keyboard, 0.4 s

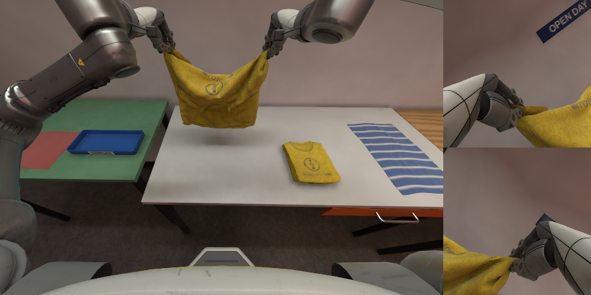R 145 172 522, -8 87 49, -15 -50 85, 0, tips 18 45 134, 27 57 137, 5 48 134, -11 51 132. L -165 169 525, 9 87 49, -15 50 -85, 0, tips 20 -57 129, 28 -62 136, 6 -58 134, -11 -53 132. Base. Head 0 50. Camera 1450, 0 77 64, 100 0 0

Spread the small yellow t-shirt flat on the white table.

R> r1 L> a1 r1
